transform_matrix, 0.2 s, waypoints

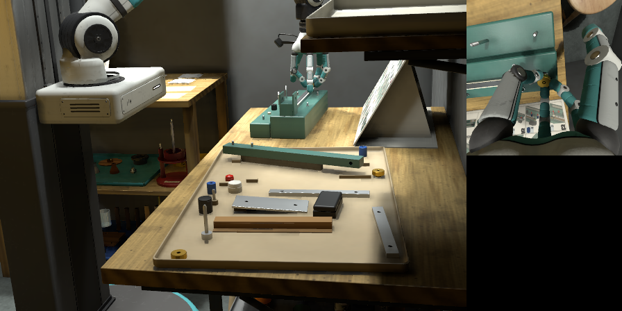R 520 472 87, 0 0 -100, 91 41 0, 17, tips 0 -16 146, 89 -29 145, 11 12 146, -9 15 146, -89 -29 145. Base. Camera 764 -1410 438, -24 93 -29, 97 24 -6
matrix: -0.407 0.913 -0.003 0.520 0.913 0.407 0.000 0.472 0.001 -0.003 -1.000 0.087; gripper: 0.017; thumb: 0.000 -0.016 0.146; index: 0.089 -0.029 0.145; middle: 0.011 0.012 0.146; ring: -0.009 0.015 0.146; little: -0.089 -0.029 0.145
base: 0.000 0.000 0.000

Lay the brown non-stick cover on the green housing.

matrix: -0.326 0.945 0.005 0.521 0.945 0.326 -0.003 0.472 -0.004 0.003 -1.000 0.089; gripper: 0.003; thumb: 0.000 0.004 0.132; middle: -0.005 0.000 0.134; ring: 0.001 -0.004 0.134; little: -0.090 -0.029 0.145
